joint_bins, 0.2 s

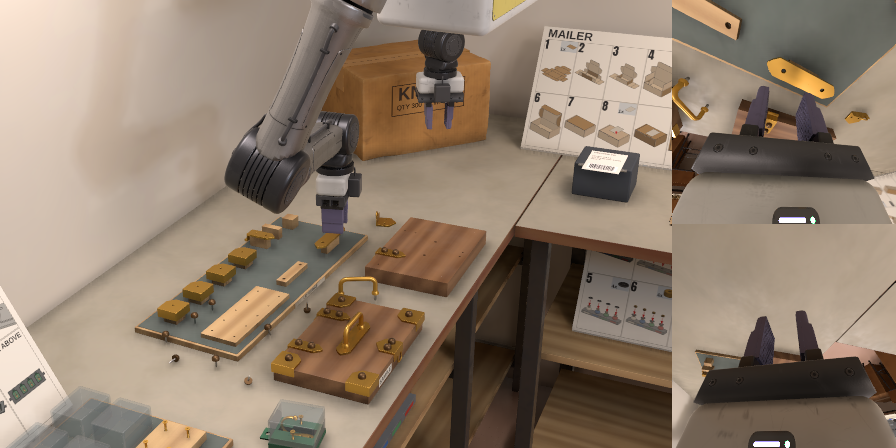R joints 29 80 -93 122 36 -48 -55, 197 -400 948, 0 0 -100, -86 -50 0, 30. L joints 20 21 -84 104 23 -86 -80, 227 21 880, 0 0 -100, 31 -95 0, 36. Torso joints 587. Base. Camera -539 1464 1648, 42 -80 -43, -89 -46 -1

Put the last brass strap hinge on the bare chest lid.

128 128 128 128 128 128 128 81 145 130 131 114 146 138 98 98 128 128 128 128
